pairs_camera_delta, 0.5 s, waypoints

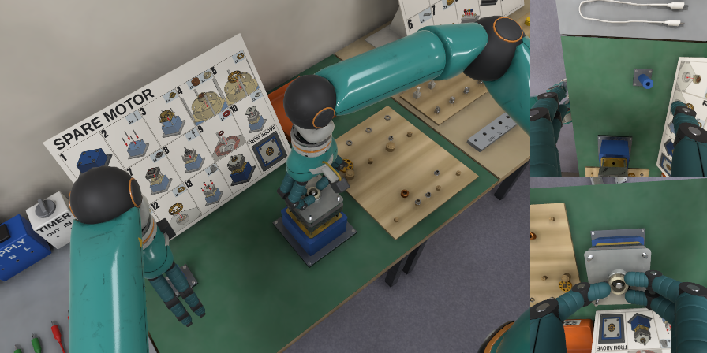R 86 30 749, 11 55 83, -81 53 -24, 15, tips 0 -18 130, 12 14 131, -12 14 131. L -149 155 652, 11 56 82, -56 -65 52, 126, tips 0 76 146, 12 -74 147, -12 -74 147. Base. Camera 778, -11 -56 -82

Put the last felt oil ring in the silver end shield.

R: position x=+0 y=+0 z=+1 rotation rx=-0.7 ry=-0.2 rz=+0.1 grip=+5 thumb thumb_x=+0 thumb_y=-3 thumb_z=+0 index index_x=+0 index_y=+3 index_z=+0 middle middle_x=+0 middle_y=+3 middle_z=+0 | L: position x=+0 y=+0 z=+1 grip=-1 thumb thumb_x=+0 thumb_y=+0 thumb_z=+0 index index_x=+0 index_y=+0 index_z=+0 middle middle_x=+0 middle_y=+0 middle_z=+0 | base forward=+0 left=+1 turn_left=+0.0
